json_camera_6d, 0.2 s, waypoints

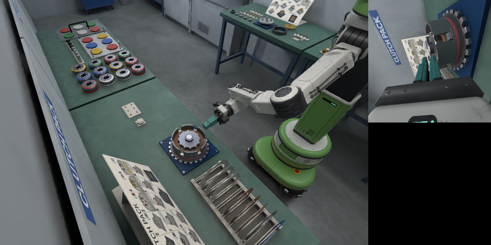R 110 16 975, -81 55 -20, 17 54 83, 8. Base. Camera 1721, 1 -66 -75
{"arm": {"position": [0.110, 0.016, 0.975], "rotation": [-0.562, -0.638, 0.526, 0.165, 0.536, 0.828], "gripper": 0.008}, "base": [0.000, 0.000, 0.000]}

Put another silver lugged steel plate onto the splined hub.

{"arm": {"position": [0.121, 0.007, 0.961], "rotation": [-0.579, -0.697, 0.423, 0.114, 0.444, 0.889], "gripper": 0.018}, "base": [0.000, 0.000, 0.000]}
